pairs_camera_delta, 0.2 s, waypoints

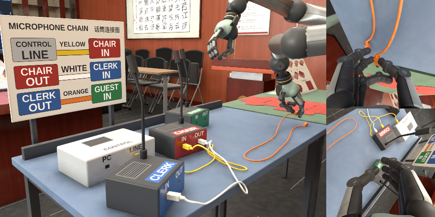R 209 -207 1117, -37 90 -23, -90 -41 -17, 4, tips 0 -12 145, 23 10 147, 0 10 147, -23 10 147. L 565 11 1264, 41 83 37, -70 3 71, 7, tips 0 3 143, 23 -31 149, 0 -22 149, -23 19 112. Base. Camera 1135, 0 -97 -22

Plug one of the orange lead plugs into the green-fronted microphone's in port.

R: position x=+0 y=+0 z=+0 rotation rx=+0.1 ry=+0.0 rz=+0.0 grip=+1 thumb thumb_x=+0 thumb_y=+0 thumb_z=+0 index index_x=+0 index_y=+0 index_z=+0 middle middle_x=+0 middle_y=+0 middle_z=+0 ring ring_x=+0 ring_y=+0 ring_z=+0 | L: position x=-20 y=-2 z=+3 rotation rx=+1.9 ry=-2.4 rz=+1.5 grip=-7 thumb thumb_x=+0 thumb_y=-8 thumb_z=-5 index index_x=+0 index_y=+0 index_z=+0 middle middle_x=+0 middle_y=+13 middle_z=-3 ring ring_x=+0 ring_y=+0 ring_z=+0 | base forward=+0 left=+0 turn_left=+0.0
